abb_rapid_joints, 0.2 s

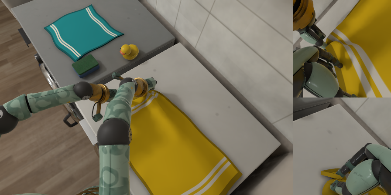R joints 110 -13 -7 57 -35 -32 86, 562 -181 15, 7 6 -100, 69 -72 1, 1, tips 12 23 104, 15 34 102, 5 38 53. L joints 86 -1 80 55 92 42 -172, 479 -92 15, -5 -5 -100, -64 76 -1, 42, tips 13 -3 105, 13 -77 105, 5 -37 62. Torso joints 658. Camera 191 -200 710, 44 2 -90, 15 -99 6
T_ROB_R: MoveAbsJ [109.5,-12.6,-7.1,57.2,-35.0,-32.2,86.4], vmax, fine, tool0;
T_ROB_R: g_MoveTo 0.5;
T_ROB_R: Set_thumb [12.5,22.9,103.5];
T_ROB_R: Set_index [15.5,34.4,102.4];
T_ROB_R: Set_middle [5.3,37.7,52.8];
T_ROB_L: MoveAbsJ [86.3,-1.0,79.7,55.2,91.8,41.8,-171.7], vmax, fine, tool0;
T_ROB_L: g_MoveTo 41.5;
T_ROB_L: Set_thumb [12.5,-2.6,104.8];
T_ROB_L: Set_index [12.5,-76.6,105.4];
T_ROB_L: Set_middle [5.1,-36.8,62.1];
Set_torso [658.4];

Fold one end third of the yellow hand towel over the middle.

T_ROB_R: MoveAbsJ [109.2,-12.6,-7.1,56.8,-35.0,-32.3,86.4], vmax, fine, tool0;
T_ROB_R: g_MoveTo 0.0;
T_ROB_R: Set_thumb [17.3,56.9,87.4];
T_ROB_R: Set_index [22.6,6.9,80.1];
T_ROB_R: Set_middle [5.3,37.7,52.7];
T_ROB_L: MoveAbsJ [85.6,-1.4,79.6,54.3,91.8,41.5,-172.3], vmax, fine, tool0;
T_ROB_L: g_MoveTo 37.7;
T_ROB_L: Set_thumb [12.4,-4.4,104.8];
T_ROB_L: Set_index [12.5,-72.2,105.4];
T_ROB_L: Set_middle [5.2,-36.8,61.4];
